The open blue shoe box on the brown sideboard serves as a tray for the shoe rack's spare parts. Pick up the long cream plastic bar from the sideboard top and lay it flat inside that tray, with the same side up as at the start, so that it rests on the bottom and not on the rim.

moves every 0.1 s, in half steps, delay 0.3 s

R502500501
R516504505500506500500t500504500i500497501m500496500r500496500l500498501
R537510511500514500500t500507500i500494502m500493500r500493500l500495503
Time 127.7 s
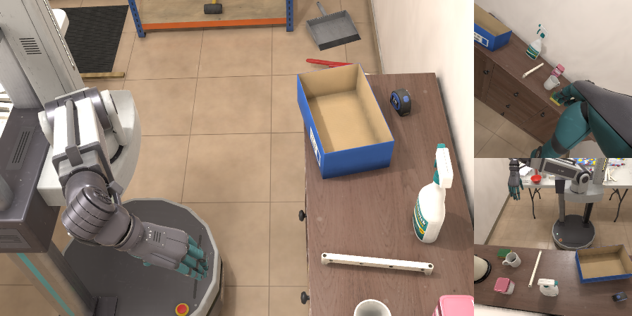C551 R447738381500600500600500496093t515490622i521603619m504605623r487605619l472601598e411700398

R563516520500522500500t500510500i500491503m500490500r500490500l500493504
R585522527500530500500t500510500i500490503m500489500r500490500l500494503
R597528531500536500500t500511500i500489502m500489500r500490500l501493503
R600530530498538499500t500511500i500489501m500489500r500489500l501492503
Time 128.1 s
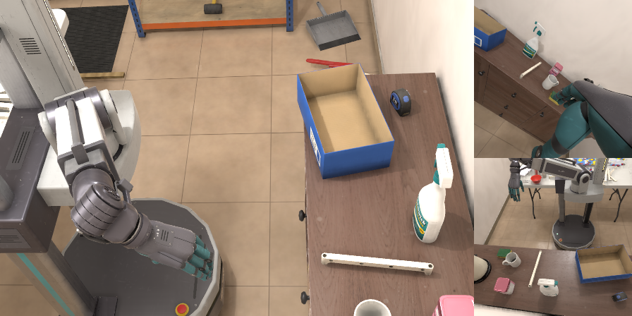C551 R452740382500600500599500490089t515495622i521599620m504600623r488600620l472598600e414701400

R600530530498538499500t500510500i500489501m500489500r500489500l501491503
R600530530498536499500t500507500i500490500m500489500r500489500l500491503
R600532530498536499500t500506500i500495500m500493500r500490500l500490502
R598534529498538499500t500505500m500495500r500496500l500496501
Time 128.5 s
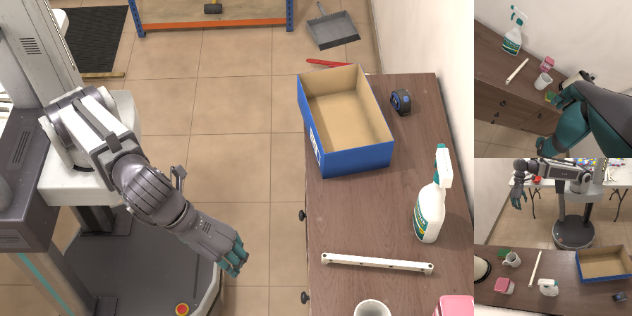C551 R472746388500600501594500465062t515509622i521585623m504586623r488586620l472589604e429705411

R597536531498538499500t500506500i500497500m500496500r500497500l500497501
R597538531498536499500t500500499i500496500m500498500l500497501
R598540529500536500500t501515496i499487498m500493498
R597540528500538500500t500499500i500498500m500499500l500499500
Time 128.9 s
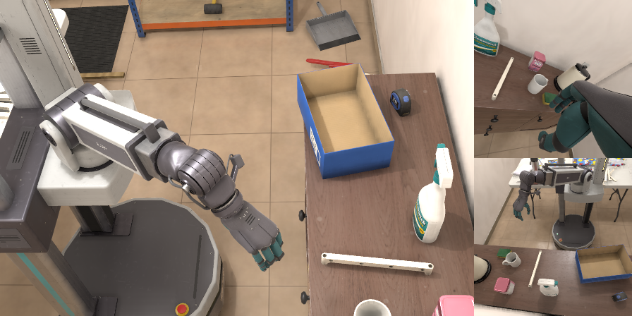C551 R492752394500600500581501441046t515516622i521578623m504577623r488576620l472579607e447711422

R596544530498538499500t500499501l500499500
R594546528498536499500t500501500i500501500m500501500
R592550527498536499500t500500501i500502500m500501500
R588552526500536500500
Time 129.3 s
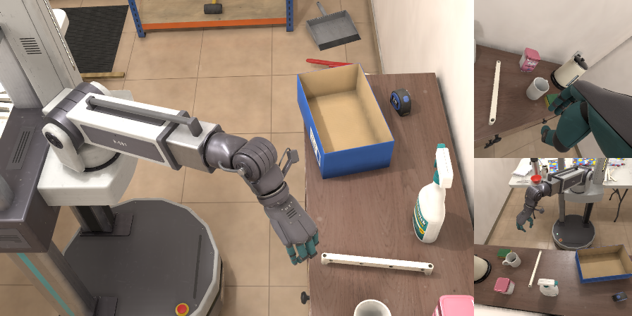C551 R511761401500600501562501421034t515523621i521571623m504572622r488575620l472577607e468717431

R585558527500536500500l500501500
R582564524500538500500t500499500
R578570523498538499500
R570576520498536499500
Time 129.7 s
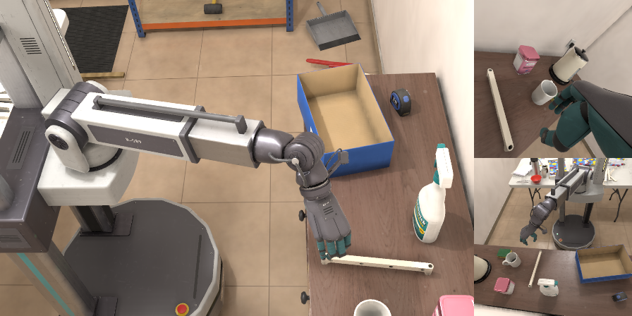C551 R530771407500600500539501408037t515521622i521574623m504574623r488575620l472576607e490725439

R555580517500532500500
R542582511500530500500
R524570508500520500500
R510552503
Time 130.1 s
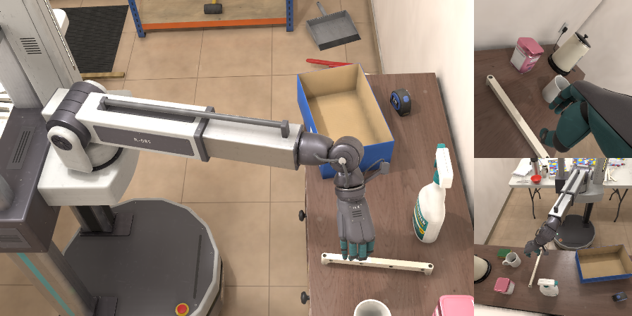C551 R545786412500600500513500401038t515521622i521574623m504574623r488575620l472577607e512737445

R503528500
R500512500
R500502500
hold
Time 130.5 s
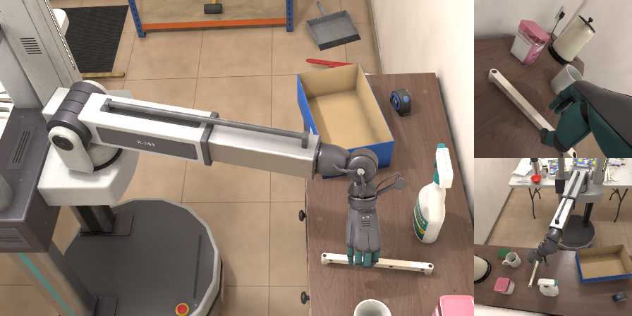C551 R550800413500600500501500400038t515521622i521574623m504574623r488575620l472577607e521749447

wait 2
R504508498500502500500
R508518496
R508528496
R507534498
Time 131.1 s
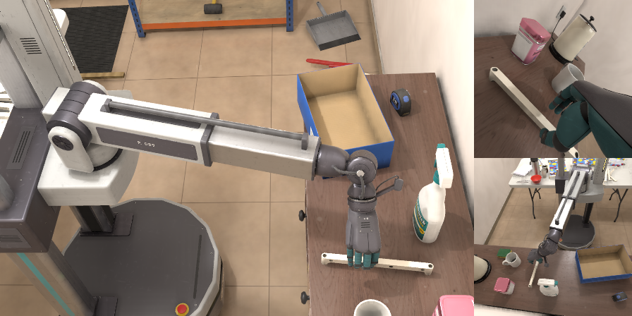C551 R550801413500600500501500400038t515521622i521574623m504574623r488575620l472577607e521751447

R504528498
R501516498
R500508500
hold
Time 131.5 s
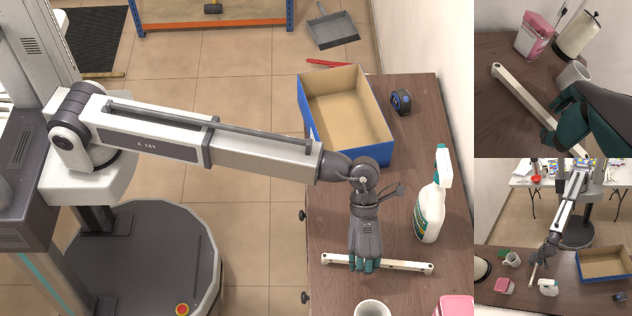C551 R551807413500600500500500400038t515521622i521574623m504574623r488575620l472577607e523755446

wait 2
Rt500504500i500497500m500497500r500495500l500497500
Rt500506500i500496500m500496500r500494500l500495500
Rm500496500r500494500
Rt500505500i500496500m500496500r500494500l500494500
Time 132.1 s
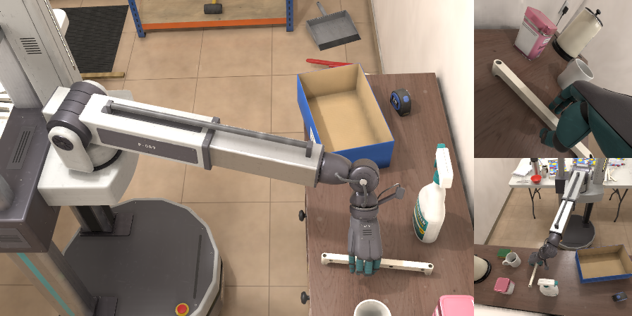C551 R551808413500600500500500400038t515521622i521574623m504574623r488575620l472577607e523757446

Rt500504500i500496500m500496500r500494500l500492500
Rt500504500i500496500m500496500r500494500
Rt500505500i500496500m500496500r500494500l500494500
Rt500505500i500496500m500496500r500494500
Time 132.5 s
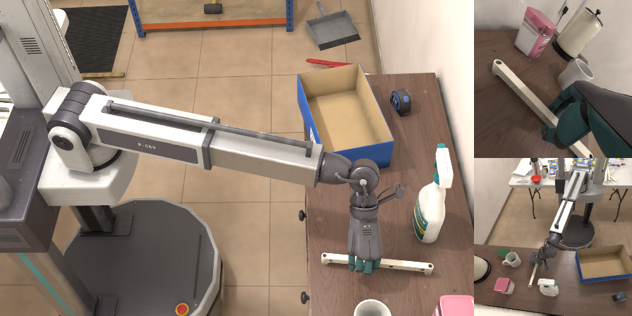C551 R551808413500600500500500400028t515527622i521570623m504569623r488568620l472571607e523757446

Rt500505500i500496500m500496500r500494500l500496500
Rt500505499i500495499m500496500r500494500
Rt500505500i500495499m500496500r500494500l501497500
Rt500500499i500501500m500496500r500499499
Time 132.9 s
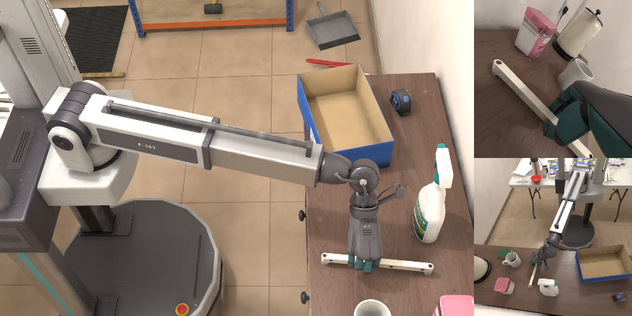C551 R551808413500600500500500400017t515532622i521565623m504564623r488560620l472563607e523757446

Rm500496500l500497500
Rt500503499m500499500l500498500
Rt500511497i500497499m500499499l500499500
Rt501519493i500492498m500497498r500499500l500501500
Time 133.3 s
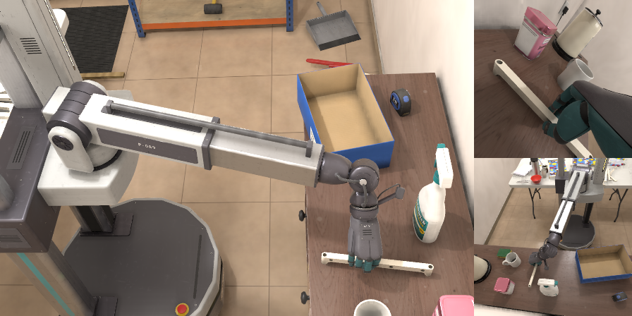C551 R551808413500600500500500400013t515533623i521562623m504559623r487556620l473559608e523757446

Rt502523491i500489498m500494497r500497499
Rt502520492m501493497
Rt501519492i499488497m501492497
R500494500r501497499
